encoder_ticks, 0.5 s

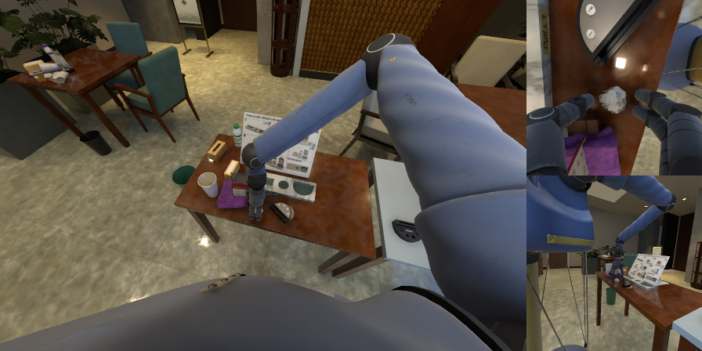R joints 94 6 -128 116 -54 -12 20, 518 59 791, 0 0 -100, -100 10 0, 67, tips 0 -46 176, 15 44 178, -15 44 178. Torso joints 780. Base. Camera 131 2 1587, 59 5 -80, 8 -100 0
3120,2115,591,3367,1435,1916,2278,67,0,-46,176,15,44,178,-15,44,178,780,0,0,2048

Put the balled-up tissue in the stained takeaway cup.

3115,2114,587,3364,1440,1909,2276,67,0,-46,176,15,44,178,-15,44,178,780,0,0,2048
